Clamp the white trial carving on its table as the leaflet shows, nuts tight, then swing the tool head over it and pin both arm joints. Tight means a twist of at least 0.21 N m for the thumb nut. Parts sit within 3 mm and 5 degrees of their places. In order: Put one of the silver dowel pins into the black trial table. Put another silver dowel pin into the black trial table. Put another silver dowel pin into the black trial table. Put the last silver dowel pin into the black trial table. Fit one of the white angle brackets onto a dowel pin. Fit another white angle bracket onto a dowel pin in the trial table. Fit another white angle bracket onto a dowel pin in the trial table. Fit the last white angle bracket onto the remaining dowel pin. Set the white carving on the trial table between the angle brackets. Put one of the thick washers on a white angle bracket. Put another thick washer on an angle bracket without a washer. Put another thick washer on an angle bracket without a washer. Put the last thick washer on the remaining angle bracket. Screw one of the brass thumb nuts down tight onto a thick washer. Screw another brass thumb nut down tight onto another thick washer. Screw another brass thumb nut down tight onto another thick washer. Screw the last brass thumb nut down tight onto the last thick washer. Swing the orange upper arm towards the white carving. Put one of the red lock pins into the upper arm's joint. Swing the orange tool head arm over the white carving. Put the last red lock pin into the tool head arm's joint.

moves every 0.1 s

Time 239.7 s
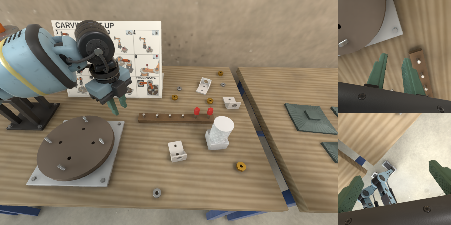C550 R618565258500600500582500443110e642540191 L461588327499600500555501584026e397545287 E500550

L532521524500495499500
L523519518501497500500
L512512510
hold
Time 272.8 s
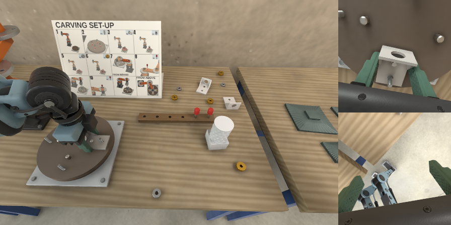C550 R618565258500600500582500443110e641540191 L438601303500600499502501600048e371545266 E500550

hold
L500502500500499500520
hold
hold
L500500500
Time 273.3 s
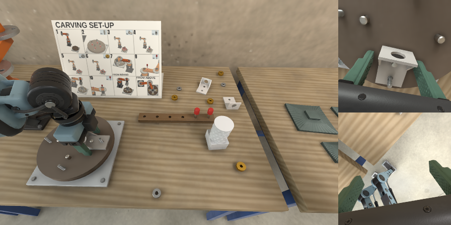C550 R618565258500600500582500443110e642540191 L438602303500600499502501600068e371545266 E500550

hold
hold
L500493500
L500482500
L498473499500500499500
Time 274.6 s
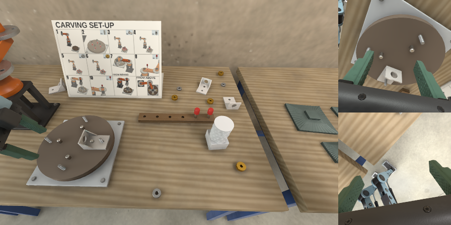C550 R618565258500600500582500443110e641540191 L410585293525596509473498596068e352537224 E500550

L464509487501490490500
L477509492500494494500
L490504497500497497500
hold
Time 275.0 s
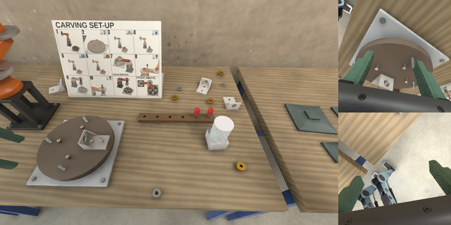C550 R618565258500600500582500443110e642540191 L399588289535593513463500593068e352535210 E500550

hold
hold
B500501500
B502504500
B504509500
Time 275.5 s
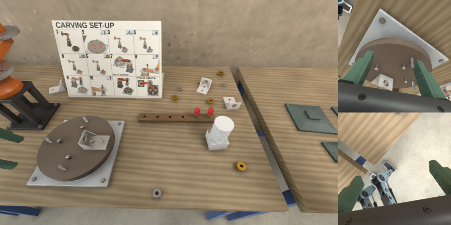C550 R618566258500600500582500443110e641540191 L399588289534593513463500593068e351535210 E500550

B506514500
B508519500
L499501500 B510523500
B511527499
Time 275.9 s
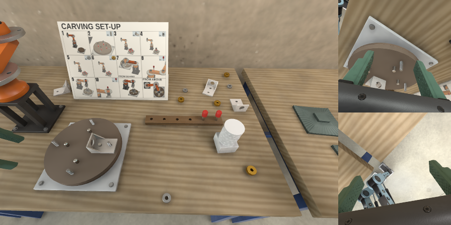C550 R618565258500600500582500443110e641540191 L399588289534593513463500593068e351535210 E500550

B513530499
B514532500
B514534500
B515536500
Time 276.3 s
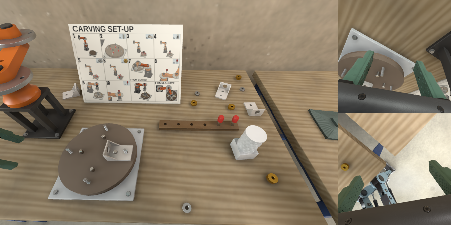C550 R618565258500600500582500443110e641540191 L399588289534593513463500593068e351535210 E500550

B516537500
B516536500
B515536499
B514535499
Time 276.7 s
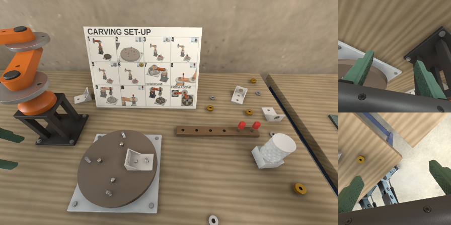C550 R618565258500600500582500443110e642540191 L399588289534593513463501593068e352535210 E500550

B514533500
B513530500
B512527500
B510523500
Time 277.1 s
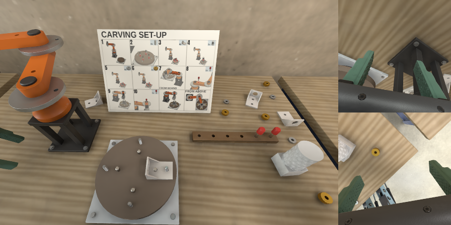C550 R618565258500600500582500443110e642540191 L399588289534593513463501593068e352535210 E500550

B508519500
B506515500
B504511500
B503506500
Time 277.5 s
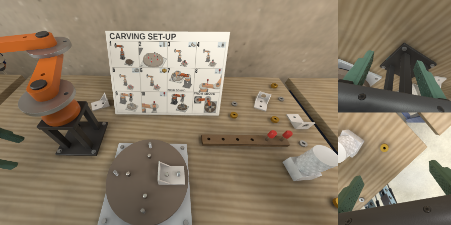C550 R618565258500600500582500443110e642540191 L399588289535593513463501593068e352535210 E500550

hold
hold
hold
hold
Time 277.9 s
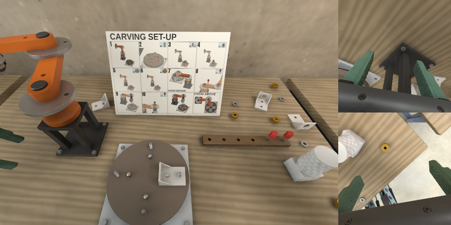C550 R618565258500600500582500443110e641540191 L399588289534593513463500593068e351535210 E500550

hold
hold
hold
L494504515502498497500
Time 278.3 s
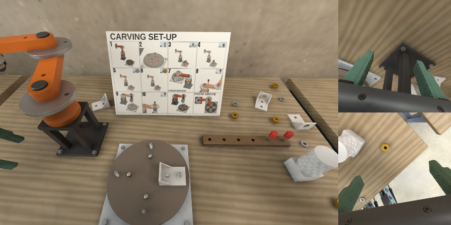C550 R618565258500600500582500443110e641540191 L399588290535593514463500593068e351535210 E500550

L489509531503496494500
L488513542505495491500
L489514548506495489500
L490514551507494488500
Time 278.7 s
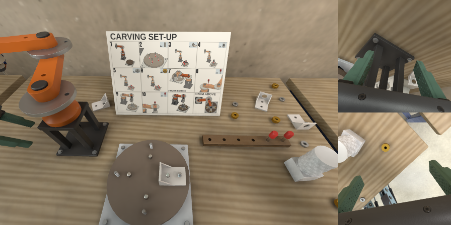C550 R618565258500600500582500443110e642540191 L394594309547585523456500590068e352538219 E500550

L492515552508494488500
L496514551508494487500
L500513550508495487500
L507513547508497487500
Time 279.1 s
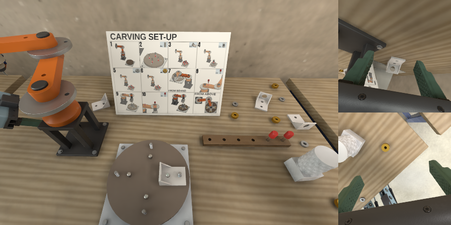C550 R618565258500600500582500443110e642540191 L393600331560571536449500586068e354544234 E500550

L514513542507499487500e513517534
L521511535507501488500
L526509530507502489500
L530509523505503490500
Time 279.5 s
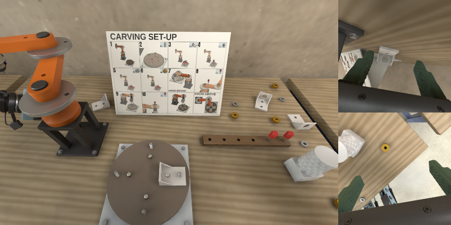C550 R618565258500600500582500443110e642540191 L403605346573556540451501587068e361552248 E500550

L531508518505504491500
L530507514504504493500
L526505510504503494500
L515502505502502497500
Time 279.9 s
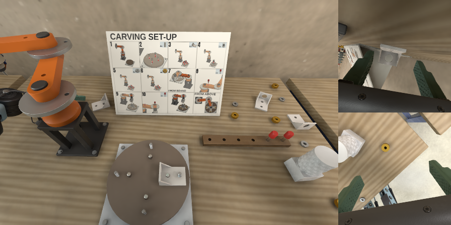C550 R618565258500600500582500443110e641540191 L415608351580545539456501590068e367560255 E500550

L504501502
hold
hold
L509501504500501500500
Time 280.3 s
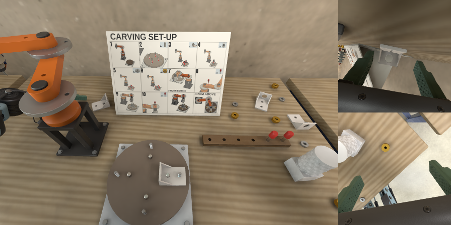C550 R618565258500600500582500443110e642540191 L415608352580546539456501590068e368560256 E500550

L518502508
L522503509500501501500
L521503508500501502500
L519503508
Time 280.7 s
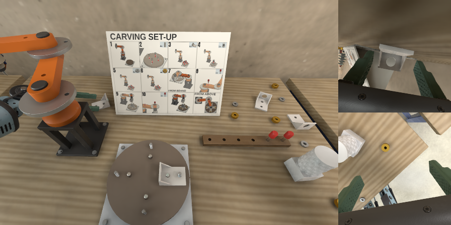C550 R618565258500600500582500443110e641540191 L425609356580547537458500591068e371562261 E500550

L518504507499500501500
L517505505499500502500
L514503504499500502500
L509501503
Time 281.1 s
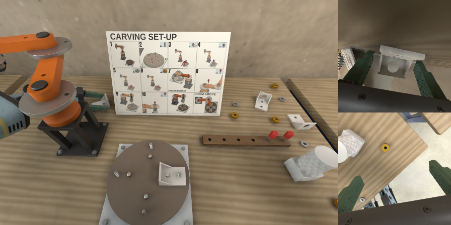C550 R618565258500600500582500443110e641540191 L431611358579549536458500591068e374562264 E500550

hold
hold
hold
L499500500500500500460
L500500500500500500460e499496501
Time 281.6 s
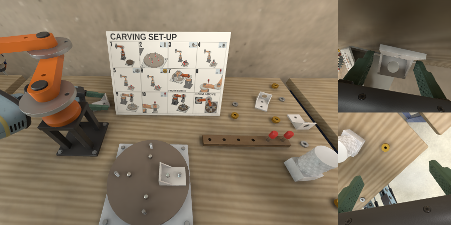C550 R618565258500600500582500443110e642540191 L431611358579549536458500591063e375562265 E500550

L500500500500500500460
L500500500500500500460
L500500500500500500490
L500500500500500500490
L494498498500500500490
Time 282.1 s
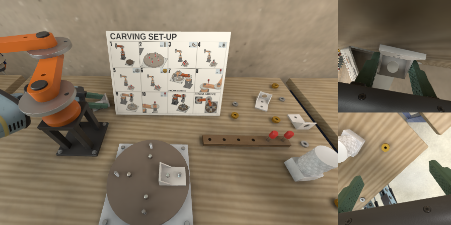C550 R618565258500600500582500443110e642540191 L432610358579549536458500591048e374561265 E500550

L483494494501500499500
L472491489502500497500
L465491484501499497500
L459492481500497499500
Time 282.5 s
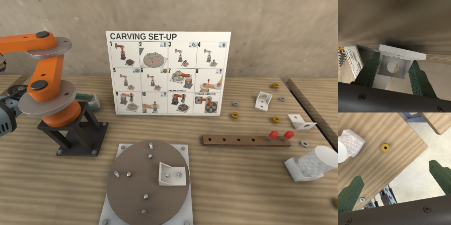C550 R618565258500600500582500443110e642540191 L421608353580547538457500590048e369560259 E500550

L455491479499496502500
L455491474498496504500
L457489468498497504500
L464489461498499504500
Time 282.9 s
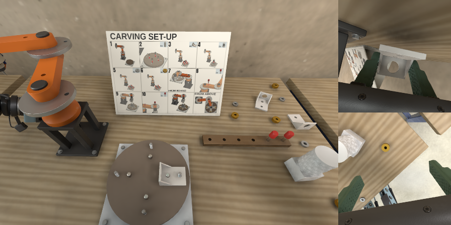C550 R618565258500600500582500443110e642540191 L401604342575551541452500588048e360554245 E500550

L474488453498502504500
L485488448498506503500
L495489445498509502500
L501490444499510501500
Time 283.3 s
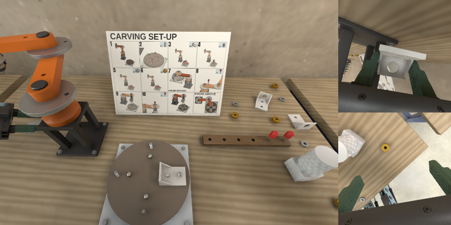C550 R618565258500600500582500443110e642540191 L393599320575556535458500591048e353544227 E500550

L504489444500511501500
L508489444500511500500
L515489446499512499500
L524489450499512499500e501483473
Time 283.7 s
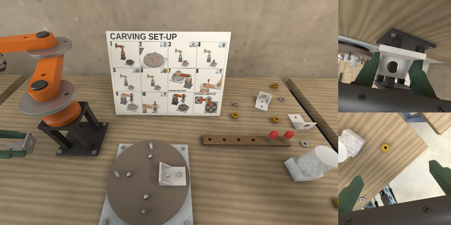C550 R618565258500600500582500443110e642540191 L397594295579557522473500596048e352534212 E500550

L533490455500511498500e502488476
L542491464500510498500e502493485
L549493475500509498500
L553495485500507498500
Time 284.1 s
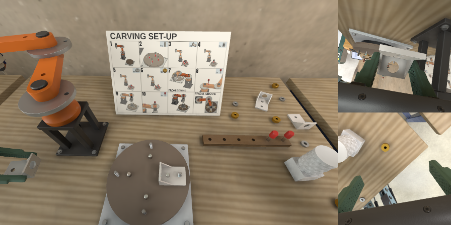C550 R618565258500600500582500443110e642540191 L414590279583555510487500599048e352529204 E500550

L555496493500505498500
L556497498500504498500
L556497501500504498500
L556497502500503498500
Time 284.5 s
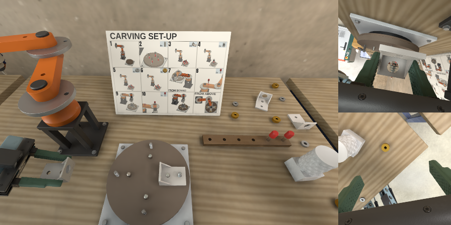C550 R618565258500600500582500443110e642540191 L439589277585553504495501600048e352535214 E500550

L556497502500503498500
L556497502501503498500e507528542
L556497502501503498500e512527547
L550500502500503498500e515523546
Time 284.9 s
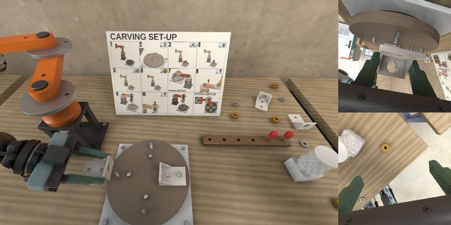C550 R618565258500600500582500443110e642540191 L463588278586551500500500600048e355548232 E500550

L541504502500502499500
L527506501500501499500
L511503500
hold
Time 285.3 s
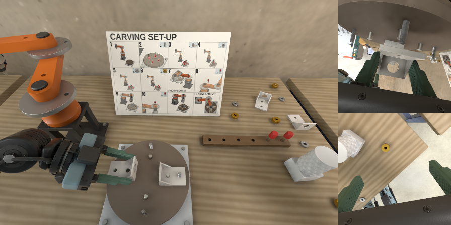C550 R618565258500600500582500443110e641540191 L476590278587549498502501600048e359554244 E500550

hold
L499503500500500501500
L498506500
L498506500
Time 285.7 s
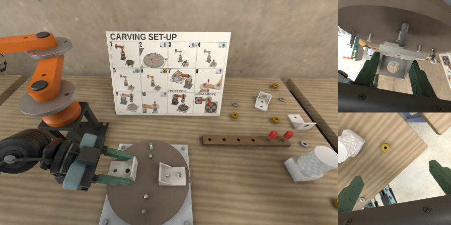C550 R618565258500600500582500443110e641540191 L475591278587550498502501600048e359554244 E500550

L498506500
L499508499
L500512500
L500514500
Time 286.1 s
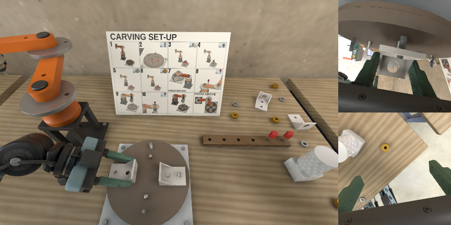C550 R618565258500600500582500443110e641540191 L475595278587550498502501600048e360556243 E500550

L500514500
L500509500
hold
L499502500500500501500
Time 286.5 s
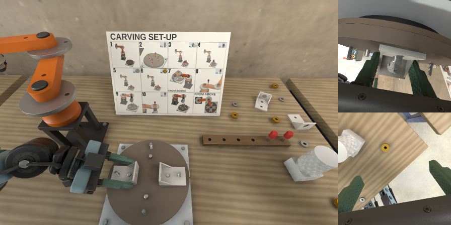C550 R618565258500600500582500443110e641540191 L475598278587549498502500600048e360558243 E500550

hold
R500500500500500500460 L499502500500500501520
R500500500500500500460
R500500500500500500460 L500501500
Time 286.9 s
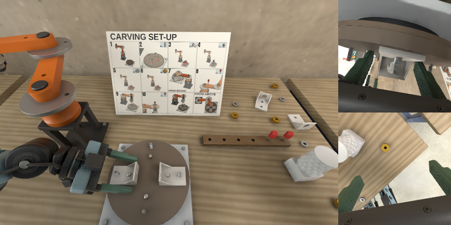C550 R618565258500600500582500443110e642540191 L475599278587550498502500600068e360558243 E500550

hold
hold
R500500500500500500464
hold
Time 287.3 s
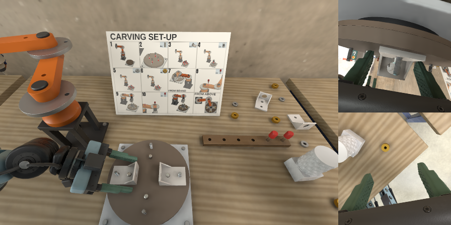C550 R618565258500600500582500443069e641540191 L475599278587550498502500600068e360558243 E500550

hold
R499501503 L499499500
R497504516500499500500e503491513 L492491500
R495508530 L485483500
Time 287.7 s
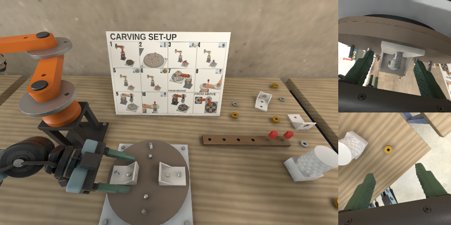C550 R617567263500600500582500443068e642538193 L472596278587550498502500600068e359556242 E500550

R492511542500498500500 L483475500500500501500
R491513548500497500500 L483470498500500503500
R490514550 L473469495500500508500
R490514551501498500500 L462471492500500513500
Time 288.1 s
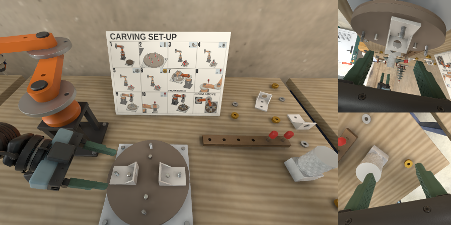C550 R613572284500600499584500446068e644535213 L462583276582558498502500600068e355547234 E500550

R490514551501497500500 L454476490500501515500
R491514550501497500500 L451482490500501516500
R491514551501498500500e491500546 L448487489500500517500
R491514551501498500500e488498546 L447490489500500518500
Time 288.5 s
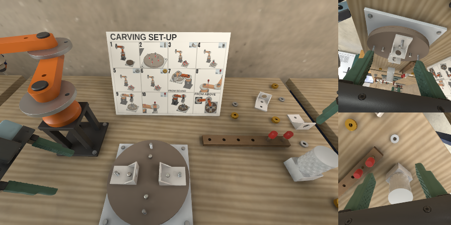C550 R609579306499600499586500449068e642536235 L440576272565576499502500600068e352536218 E500550

R491513551501497499500 L446491489500500519500
R491513551501497499500 L445492489500500519500
R491513551501498500500 L445491489500500518500e503493473
R491514550501498500500 L445491489500500518500
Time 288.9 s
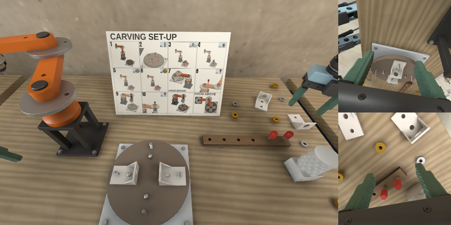C550 R605584328500600499588500452068e634537254 L416572267542591500502499600068e352531204 E500550

R491514551501497500500 L444491489500500519500
R491515551501497500500 L444491489499500519500
R491516550501498499500 L444491489499500519500
R491517548501498499500 L446491489500500518500
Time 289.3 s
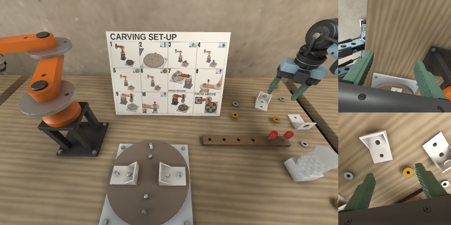C550 R601591350500600499590500456068e619539273 L392568262515599500502500600068e354528193 E500550

R493517540501498500500 L452491490500501516500e505497484
R495516530501498500500 L462493492500500513500e504499490
R498510517 L478496496500500508500
hold
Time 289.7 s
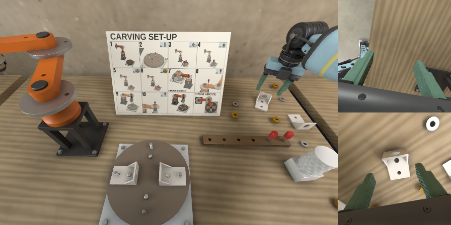C550 R599597361499600500591500458068e605542284 L379565260500600500502500600068e356526187 E500550

hold
hold
hold
hold
R501511499500502500500
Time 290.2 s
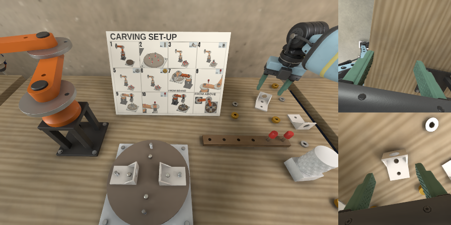C550 R599597361500600500591500458068e605542284 L379565260500600500502500600068e356526187 E500550

R502522498500503500500
R502525498
R501523499501501500500
R500521500
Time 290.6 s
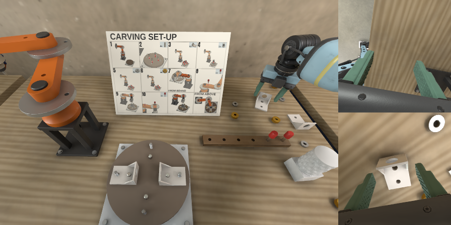C550 R599607360500600501589501455068e605546283 L379565260500600500502500600068e356526187 E500550

R500519500
R500511500
hold
hold
